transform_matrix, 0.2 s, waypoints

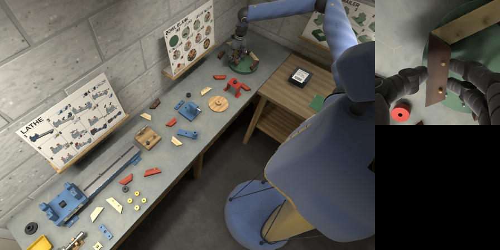R 819 -490 933, -1 0 -100, -36 -93 0, 23, tips 0 -23 176, 15 23 177, -15 22 178. Base. Camera 141 698 2106, 38 -38 -84, -71 -70 0
matrix: 0.933 -0.359 -0.008 0.819 -0.359 -0.933 0.003 -0.490 -0.008 0.000 -1.000 0.933; gripper: 0.023; thumb: 0.000 -0.023 0.176; index: 0.015 0.023 0.177; middle: -0.015 0.022 0.178
base: 0.000 0.000 0.000

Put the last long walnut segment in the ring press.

matrix: 0.933 -0.359 -0.004 0.818 -0.359 -0.933 0.002 -0.490 -0.004 -0.001 -1.000 0.925; gripper: 0.009; thumb: 0.000 0.001 0.165; index: 0.015 0.002 0.170; middle: -0.015 0.001 0.169
